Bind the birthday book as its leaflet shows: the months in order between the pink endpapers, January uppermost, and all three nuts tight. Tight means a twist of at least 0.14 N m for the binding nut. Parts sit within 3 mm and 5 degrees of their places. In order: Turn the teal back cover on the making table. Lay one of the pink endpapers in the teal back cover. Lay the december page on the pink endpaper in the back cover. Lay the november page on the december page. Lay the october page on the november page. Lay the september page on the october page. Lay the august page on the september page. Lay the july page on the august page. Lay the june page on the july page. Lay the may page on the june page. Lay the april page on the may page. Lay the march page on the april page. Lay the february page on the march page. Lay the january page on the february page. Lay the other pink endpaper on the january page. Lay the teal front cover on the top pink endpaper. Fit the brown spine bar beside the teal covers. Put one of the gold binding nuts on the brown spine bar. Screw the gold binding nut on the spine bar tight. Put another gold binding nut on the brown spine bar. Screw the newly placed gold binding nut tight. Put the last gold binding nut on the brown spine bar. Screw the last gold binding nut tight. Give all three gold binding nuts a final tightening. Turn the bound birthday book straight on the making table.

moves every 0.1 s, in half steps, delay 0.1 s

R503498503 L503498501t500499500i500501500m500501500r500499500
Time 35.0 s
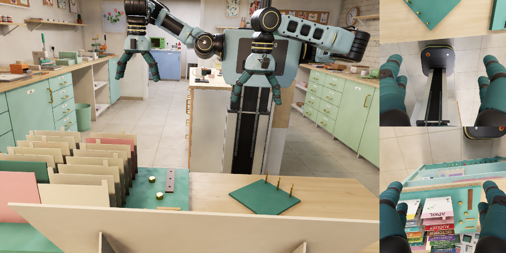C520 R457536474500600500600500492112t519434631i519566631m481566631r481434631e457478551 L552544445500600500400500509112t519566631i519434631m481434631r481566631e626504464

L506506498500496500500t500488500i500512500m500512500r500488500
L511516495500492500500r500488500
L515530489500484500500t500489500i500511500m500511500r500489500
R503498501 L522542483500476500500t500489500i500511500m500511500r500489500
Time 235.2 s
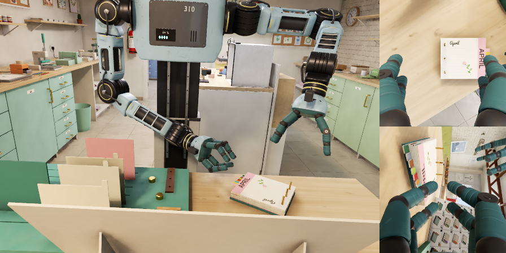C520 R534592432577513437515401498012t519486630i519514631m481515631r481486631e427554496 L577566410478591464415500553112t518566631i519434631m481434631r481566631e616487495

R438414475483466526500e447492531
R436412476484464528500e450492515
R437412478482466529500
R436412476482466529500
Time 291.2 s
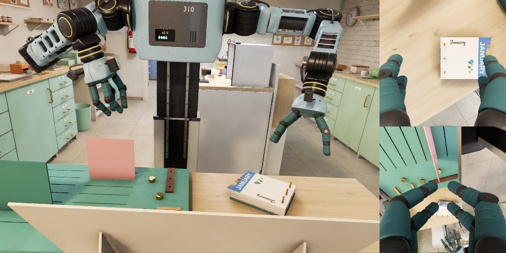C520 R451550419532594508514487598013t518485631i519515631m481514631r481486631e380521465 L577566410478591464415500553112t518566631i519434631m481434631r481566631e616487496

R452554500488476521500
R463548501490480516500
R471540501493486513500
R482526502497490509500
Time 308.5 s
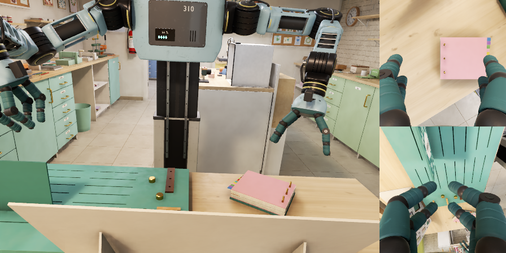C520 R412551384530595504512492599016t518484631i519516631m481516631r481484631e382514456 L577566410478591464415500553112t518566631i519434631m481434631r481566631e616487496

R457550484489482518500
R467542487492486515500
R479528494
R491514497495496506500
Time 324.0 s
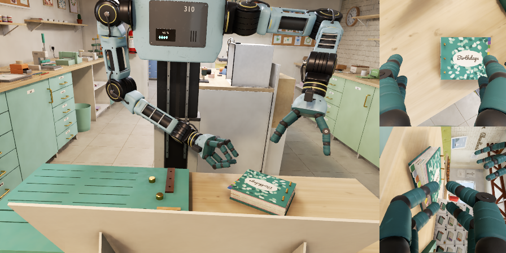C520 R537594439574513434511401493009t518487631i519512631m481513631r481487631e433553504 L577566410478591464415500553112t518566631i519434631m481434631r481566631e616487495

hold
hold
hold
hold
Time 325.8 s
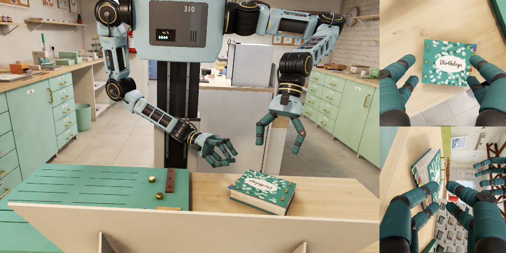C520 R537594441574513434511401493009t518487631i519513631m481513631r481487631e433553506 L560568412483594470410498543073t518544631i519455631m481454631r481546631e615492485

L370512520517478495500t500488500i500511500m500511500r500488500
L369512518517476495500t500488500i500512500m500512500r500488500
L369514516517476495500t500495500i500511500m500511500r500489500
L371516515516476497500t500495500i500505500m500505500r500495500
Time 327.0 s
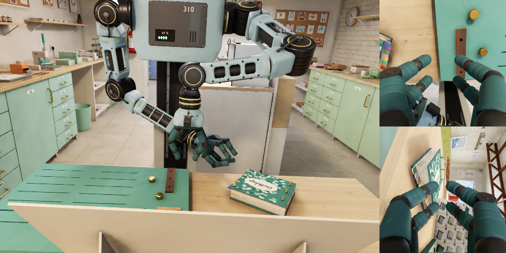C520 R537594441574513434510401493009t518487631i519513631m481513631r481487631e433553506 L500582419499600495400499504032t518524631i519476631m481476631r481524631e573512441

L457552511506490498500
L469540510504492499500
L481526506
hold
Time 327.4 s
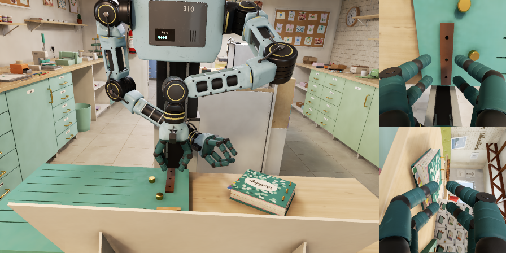C520 R537594441574513434511401493009t518487631i519513631m481513631r481487631e433553506 L492592421501600500400501497032t518524631i519476631m481476631r481524631e563517440

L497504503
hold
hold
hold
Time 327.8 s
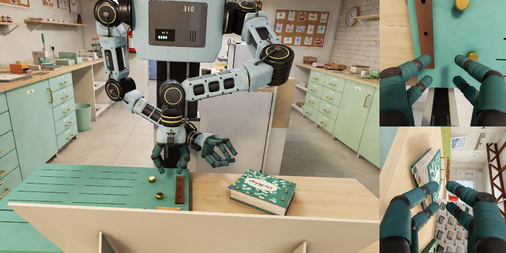C520 R537594441574513434511401493009t518487631i519513631m481513631r481487631e433553506 L490593422500600500400500496032t518524631i519476631m481476631r481524631e562518440

L505500494
L510502484
L517502474
L523504466501500502500
L527504458
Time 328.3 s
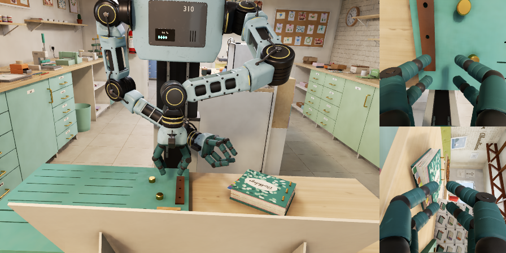C520 R537594441574513434511401493009t518487631i519513631m481513631r481487631e433553506 L492594419500600500400500496032t518524631i519476631m481476631r481524631e562518440

L528506456
L523512459500502500500
L518520469
L511524482
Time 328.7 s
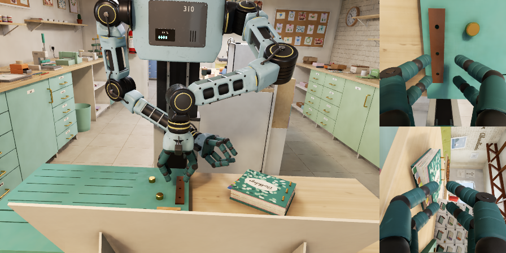C520 R537594441574513434511401493009t518487631i519513631m481513631r481487631e433553506 L496595412499600501400499497032t518524631i519476631m481476631r481524631e564517440

L506524492
L502516499
hold
hold
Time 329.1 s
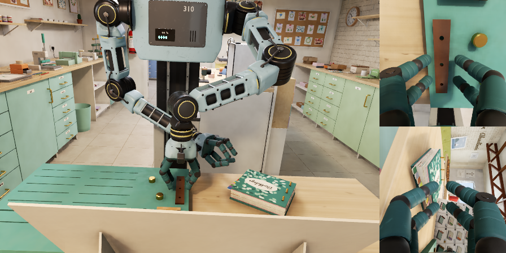C520 R537594441574513434511401493009t518487631i519513631m481513631r481487631e433553506 L498599410500600501400500497032t518524631i519476631m481476631r481524631e563518440

hold
L500506500
L502512499500498500500
L502514499
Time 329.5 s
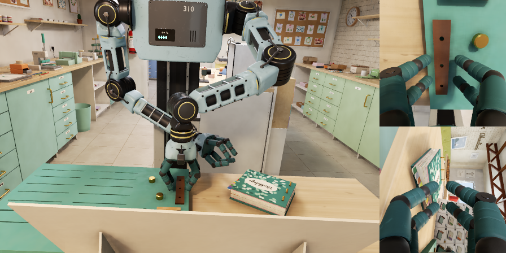C520 R537594441574513434511401493009t518487631i519513631m481513631r481487631e433553506 L498600410500600501400500497032t518524631i519476631m481476631r481524631e563518440

L502514499
L501510502
L501508502
hold
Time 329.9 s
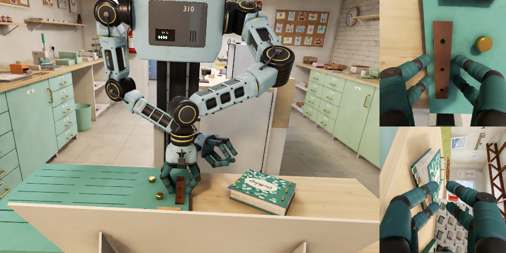C520 R537594441574513434511401493009t518487631i519513631m481513631r481487631e433553506 L498602409500600501400500496032t518524631i519476631m481476631r481524631e562519441

hold
hold
Lt500495500i500505500m500505500r500495500
hold
Li500501500r500495500
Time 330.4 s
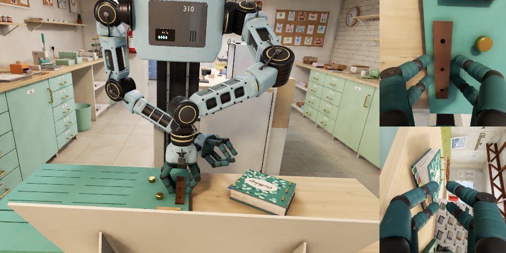C520 R537594441574513434511401493009t518487631i519513631m481513631r481487631e433553505 L498602409499600501400500496031t518523631i519476631m481477631r481522631e562519441

L499506503t500495500m500505500r500495500
Lt500495500m500505500r500495500
Lt500495500r500495500
Lt500494500m500505500r500495500
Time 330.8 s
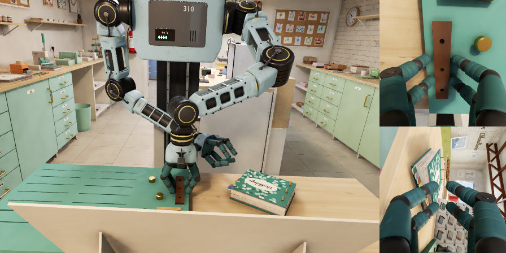C520 R537594441574513434511401493009t518487631i519513631m481513631r481487631e433553505 L498602409499600500400499497028t518519631i519475632m481481631r481517631e562519441

Lt500494500m500501500r500501500
Lt500494500r500501500
L503502503t500498499i500504499m500503499r500497499
L503498503t500495497i500510497m500509497r500490497
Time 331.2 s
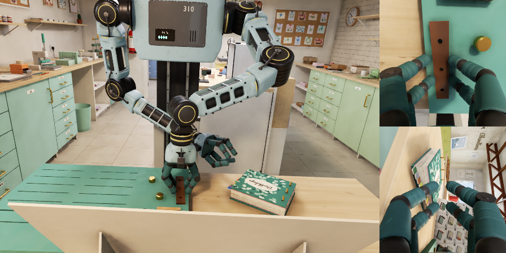C520 R537594441574513434511401493009t518487631i519513631m481513631r481487631e433553505 L498602409499600500400499497023t518515632i519475632m481481631r481517631e562519441

L503492503t500495498i500511497m500510497r500489497
L501482502
L501476502t500497499m500506498
L499472503t500497499i500504499m500507498r500493497
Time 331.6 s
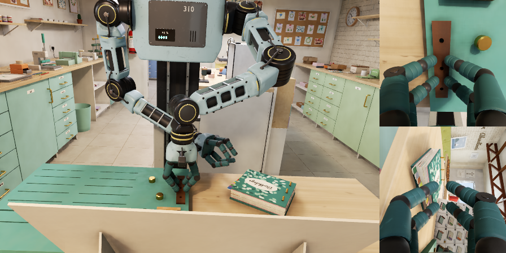C520 R537594441574513434511401493009t518487631i519513631m481513631r481487631e433553506 L498600409500600501400500496009t518510629i519485629m481487630r481510630e563519441

L499478503t500497499i500505499m500508497r500492497
Lt500496498i500505498m500510496r500491496
Lt500496498i500505498m500511495r500490495
Lt500496498i500504498m500513495r500490495
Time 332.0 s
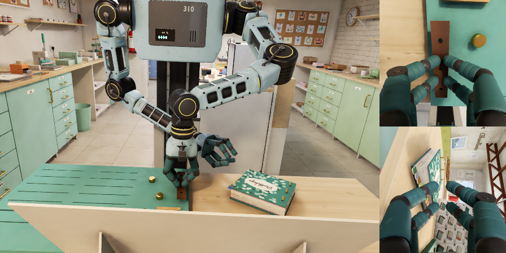C520 R537594441574513434511401493009t518487631i519513631m481513631r481487631e433553506 L498597410500600501400500496002t518508629i519490628m481486630r481509629e564517440

Li500503499m500513495
hold
L501498502
L507494502500502500500
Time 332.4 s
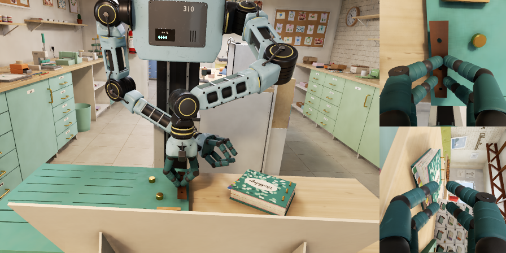C520 R537594441574513434511401493009t518487631i519513631m481513631r481487631e433553506 L498597410500600501400500496000t518508628i519493626m481485630r481508629e564517440

L515488502500504500500
L523482501500506500500
L534476500500510500500
L544470499500512500500
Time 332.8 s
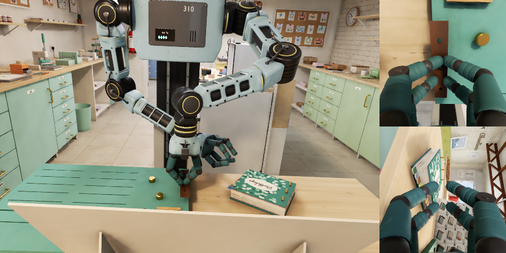C520 R537594441574513434510401493009t518487631i519513631m481513631r481487631e433553506 L501595410500600501400500499000t518508628i519493626m481485630r481508629e566516440

L556470499500514500500
L570476501500516500500
L578484501500518500500
L582490502500520500500
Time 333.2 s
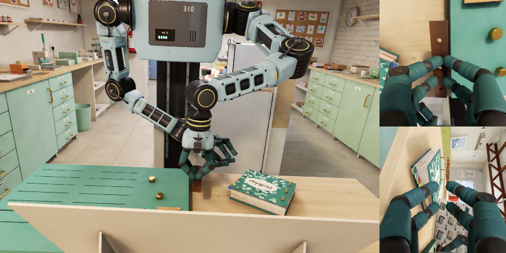C520 R537594441574513434511401493009t518487631i519513631m481513631r481487631e433553506 L510591409499600500400499507000t518508628i519493626m481485630r481508629e575513442

L582494502502520499500
L582496500501520497500
L584496499501520497500
L585498497499520498500
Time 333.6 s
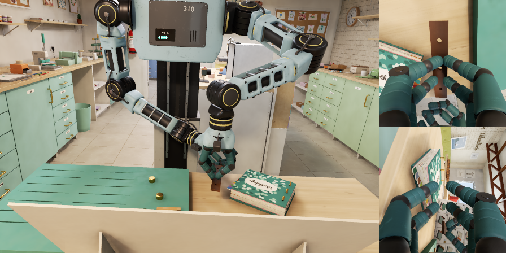C520 R537594441574513434511401493009t518487631i519513631m481513631r481487631e433553506 L524590409500600501402499519000t518508628i519493626m481485630r481508629e585510446

L585498499500520500500
L586498500500520500500
L585496503500520500500
L585496503500520500500
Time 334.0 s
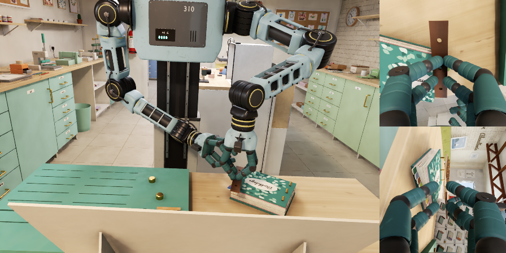C520 R537594441574513434511401493009t518487631i519513631m481513631r481487631e433553506 L539590409499600501405499530000t518507628i519493626m481485630r481508629e594507452

L582498502501520497500
L581498498501520497500
L579500498499520498500
L579500498500518500500
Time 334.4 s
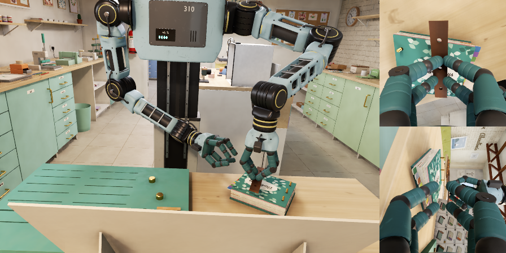C520 R537594441574513434511401493009t518487631i519513631m481513631r481487631e433553506 L551589409500600501408499540000t518507628i519493626m481485630r481508629e600504458

L575502500500518500500
L566500498500516500500
L555502495499512498500
L543506489499508498500
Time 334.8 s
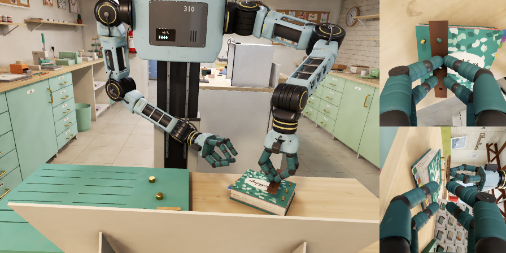C520 R537594441574513434511401493009t518487631i519513631m481513631r481487631e433553506 L565590409500600501413499550000t518507628i519493626m481485630r481508629e605501464

L532508488
L524508488500504500500
L515506493
hold
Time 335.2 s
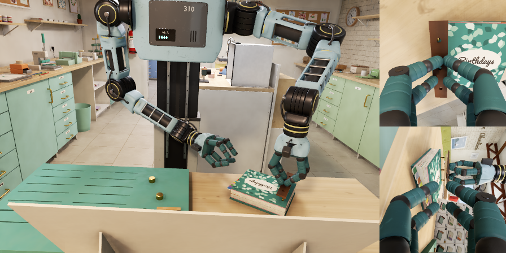C520 R537594441574513434511401493009t518487631i519513631m481513631r481487631e433553506 L571591406500600501415499553000t518507628i519493626m481485630r481508629e606501465

hold
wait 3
L499500503
L499502504
L500504506500502500500
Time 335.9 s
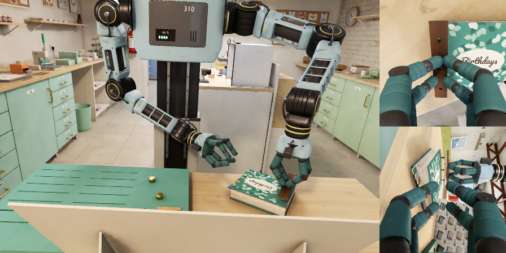C520 R537594441574513434511401493009t518487631i519513631m481513631r481487631e433553506 L571592406500600501415499553000t518507628i519493626m481485630r481508629e605501465

L499504504
L499504504
L499502503
hold
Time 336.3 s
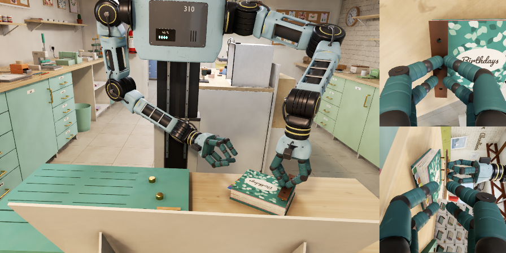C520 R537594441574513434511401493009t518487631i519513631m481513631r481487631e433553506 L572593407500600501416499554000t518507628i519493626m481485630r481508629e605502465

hold
L498500501
L498504501
L498506501
L496508501
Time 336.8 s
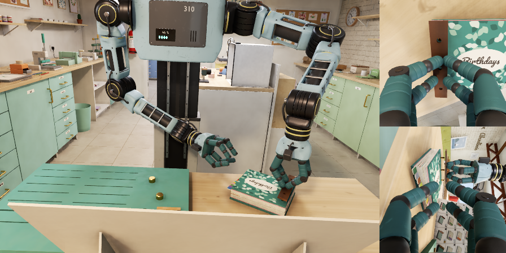C520 R537594441574513434511401493009t518487631i519513631m481513631r481487631e433553506 L572593407500600501416499554000t518507628i519493626m481485630r481508629e605502465

L497508503
L497506503
L499504503
hold
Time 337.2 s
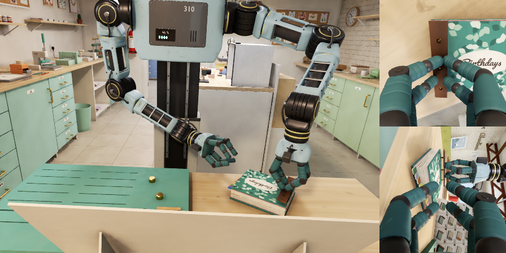C520 R537594441574513434511401493009t518487631i519513631m481513631r481487631e433553506 L572595407500600501416499554000t518507628i519493626m481485630r481508629e605503464

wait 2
L499500503
L499504503
L499508503
L499508503
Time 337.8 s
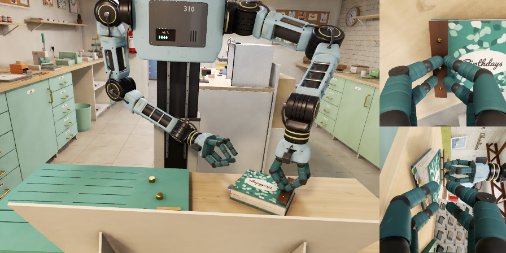C520 R537594441574513434511401493009t518487631i519513631m481513631r481487631e433553506 L572595407500600501416499554000t518507628i519493626m481485630r481508629e605503464

L498506501
L498504501
hold
hold
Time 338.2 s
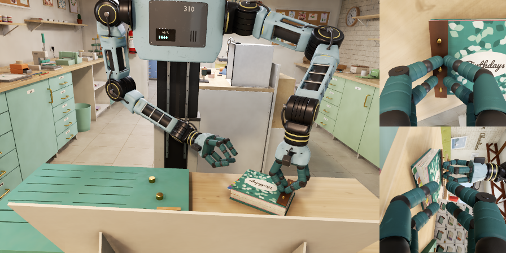C520 R537594441574513434511401493009t518487631i519513631m481513631r481487631e433553506 L572597407500600501416499554000t518507628i519493626m481485630r481508629e604504464

hold
Lm500513495r500491496
Lt500502501i500496502m500508497r500497499
Lt500511502i500488503m500498499r500508501
Lt500517503i500483504m500491501r500516502
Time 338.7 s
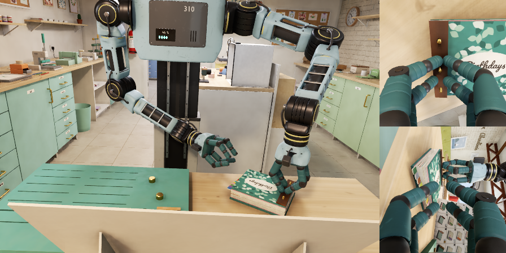C520 R537594441574513434511401493009t518487631i519513631m481513631r481487631e433553506 L572597407500600501416499554000t518508628i519492627m481485630r481508629e604504464

Lm500488501r500516502
Lt500508501m500491501
hold
Lr500502500
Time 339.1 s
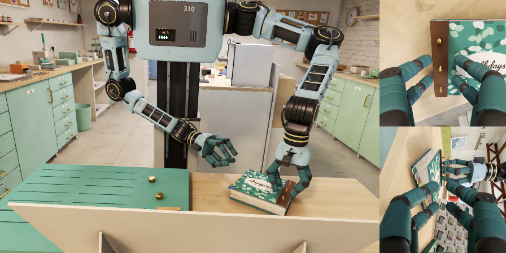C520 R537594441574513434511401493009t518487631i519513631m481513631r481487631e433553506 L572597407500600501416499554032t518524631i519476631m481476631r481524631e604504464

hold
L499496503
L499494503
L499486503
L499476503
L499458503
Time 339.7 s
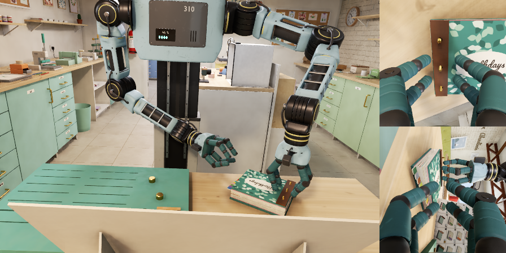C520 R537594441574513434511401493009t518487631i519513631m481513631r481487631e433553506 L572596407500600501416499554033t518525631i519475631m481475631r481525631e605503464

L498444501
L496434501
L496434501
L496450501
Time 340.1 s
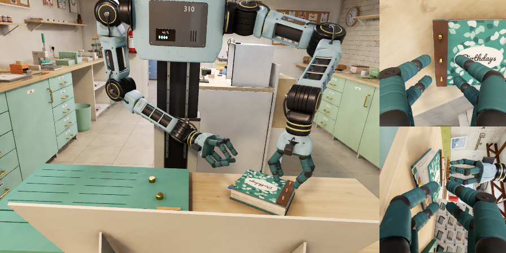C520 R537594441574513434511401493009t518487631i519513631m481513631r481487631e433553505 L572589407500600501416499554033t518525631i519475631m481475631r481525631e607500466

hold
L499490503
hold
hold
